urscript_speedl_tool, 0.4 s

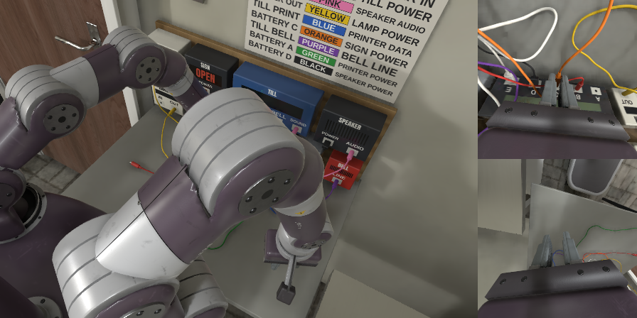R 132 690 294, 1 99 14, -100 0 6, 24. L -9 819 740, 17 90 41, -89 -5 46, 11. Base. Camera 896, 5 78 63, 100 -6 0

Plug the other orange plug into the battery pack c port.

speedl(in_tool([0.000, 0.000, 0.000, 0.00, 0.00, 0.00]), a=5) # right
rq_move(190) # right
speedl(in_tool([-0.010, -0.002, 0.049, 0.01, 0.16, -0.01]), a=5) # left
rq_move(255) # left
set_base([0.000, 0.000, 0.000])
